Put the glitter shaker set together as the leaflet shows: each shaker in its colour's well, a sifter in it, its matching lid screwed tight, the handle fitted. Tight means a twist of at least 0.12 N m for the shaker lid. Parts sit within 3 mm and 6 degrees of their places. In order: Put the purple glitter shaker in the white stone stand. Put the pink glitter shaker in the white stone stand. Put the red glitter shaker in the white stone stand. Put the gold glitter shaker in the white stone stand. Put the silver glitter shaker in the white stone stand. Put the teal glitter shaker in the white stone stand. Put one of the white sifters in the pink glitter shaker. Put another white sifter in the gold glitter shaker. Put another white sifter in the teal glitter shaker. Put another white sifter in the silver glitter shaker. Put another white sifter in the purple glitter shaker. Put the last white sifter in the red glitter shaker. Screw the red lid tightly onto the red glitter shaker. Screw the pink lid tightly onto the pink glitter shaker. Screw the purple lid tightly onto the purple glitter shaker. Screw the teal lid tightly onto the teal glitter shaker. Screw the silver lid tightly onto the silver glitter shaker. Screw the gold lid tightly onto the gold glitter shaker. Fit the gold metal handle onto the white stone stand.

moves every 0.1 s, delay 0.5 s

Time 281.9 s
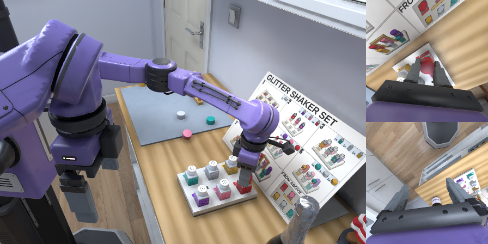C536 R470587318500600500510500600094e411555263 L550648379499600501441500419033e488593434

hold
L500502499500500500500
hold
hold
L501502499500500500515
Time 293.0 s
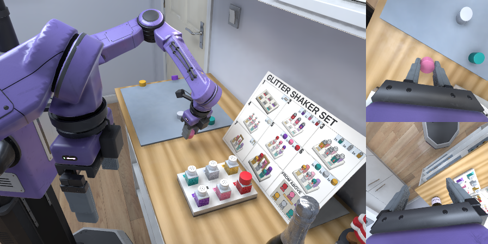C536 R470587318500600500510500600094e411555263 L511650431476595521565499576033e478567482

L525487441503428490500e499473451
L525490441505428491500e498475438
L525494440507428492500e497481428
L524499441508433494500e496492422
L522504444508439495500e496504423
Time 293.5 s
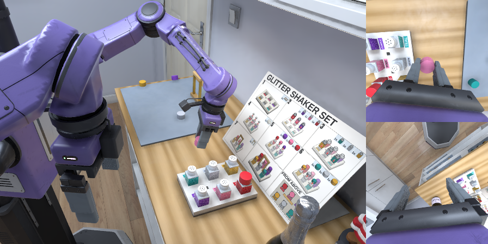C536 R470587318500600500510500600094e411555263 L520640406482598496474499596033e480558469

L517510454506452496500
L512512466504466497500
L507510480502480498500
hold
L502503498
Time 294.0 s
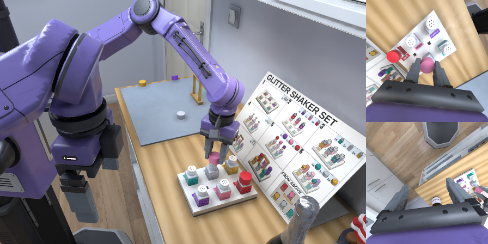C536 R470587318500600500510500600094e411555263 L530637384497600496406499533033e479552442

hold
hold
hold
hold
L499502501
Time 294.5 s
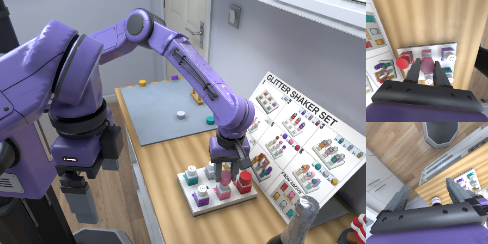C536 R470587318500600500510500600094e411555263 L534641372501600500400501495033e479557429

L499505502
L499506502500499500500
L500506501
L500506501
L500507501
L500508501
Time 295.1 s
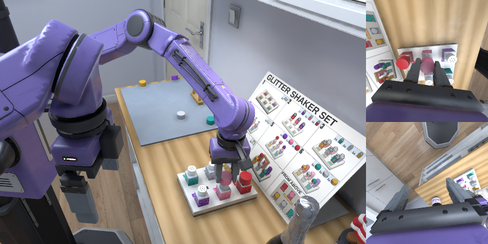C536 R470587318500600500510500600094e411555263 L534642373501600500400501494033e479557429

L500509501
L500508500500499500500
L501507500500502500500
L500504500500516500500
L500503501500533500500e506507510
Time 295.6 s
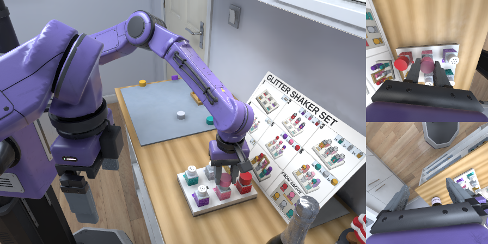C536 R470587318500600500510500600094e411555263 L534644373501600500400501494033e479558429

L501503501500552500500
L502503500500565500500
L502503500500573500500e511517516
L503503499500576500500
L502502499500577500500
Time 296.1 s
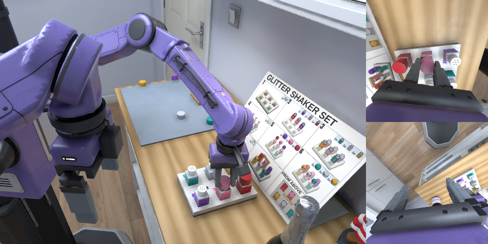C536 R470587318500600500510500600094e411555263 L534646373501600500400501506033e480559429

L502502498499578500500e510520514
L502502498499578500500
L502502498499578500500
L502502498499577500500e508522511
L501503498499577500500
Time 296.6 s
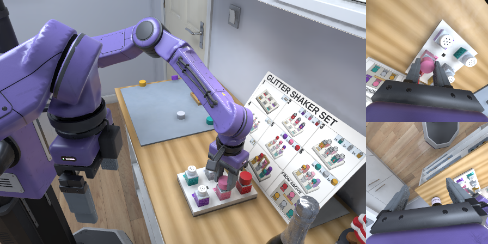C536 R470587318500600500510500600094e411555263 L534646372501600500447500585033e484565435

L501503499499577500500
L500503499499578500500e506520506
L499503498500578500500
L499503498500578500500e504521504
L499503498500577500500
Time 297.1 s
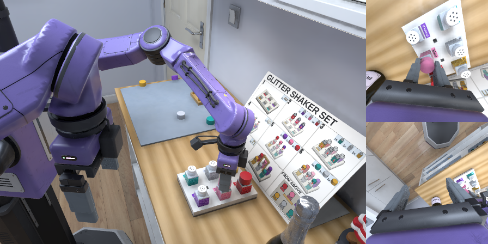C536 R470587318500600500510500600094e411555263 L534647372500600500547501588033e487572439

L498504499499577500500
L498503499499577501500e502518505
L498503500499578501500
L499503500500578501500e501520504
L499503500500578500500
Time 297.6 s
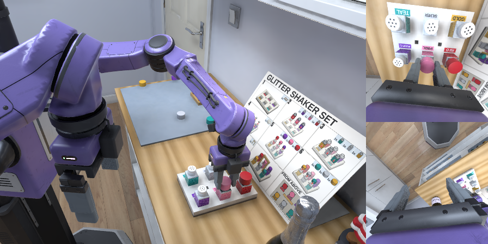C536 R470587318500600500510500600094e411555263 L533647372499600500600501502033e488579441

L499503501500578500500e501519505
L499503501500578500500
L499503502500577500500e501519503
L500502502500577500500
L500503503500577501500e499520504
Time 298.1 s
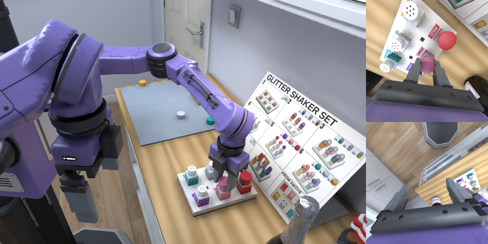C536 R470587318500600500510500600094e411555263 L533647373499600501551501414033e489585443

L501503503500578501500
L501503503500578500500e499519503
L501503502500575500500
L501503502501561500500
L501503501501545500500e498512499
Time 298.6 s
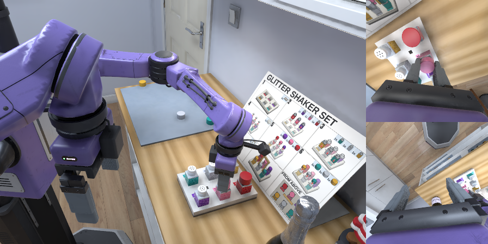C536 R470587318500600500510500600094e411555263 L533647373501600501451501413033e489592444

L501503501501533500500
L500502500500527500500e497520496
L501502501500522500500e494531492
hold
hold
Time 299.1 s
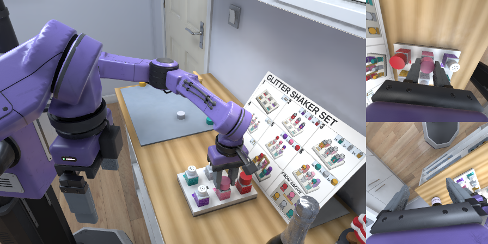C536 R470587318500600500510500600094e411555263 L534647373501600500401501486033e489597445

hold
hold
hold
L500503501500500500514
L500503501500500500513
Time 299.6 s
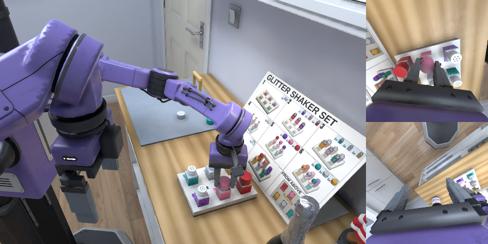C536 R470587318500600500510500600094e411555263 L534647373501600500401501513033e487605443

hold
hold
L500499500500498500500
L500499499500486500500e500499498
L501498498500469500500
L501498498500450500500e502492498
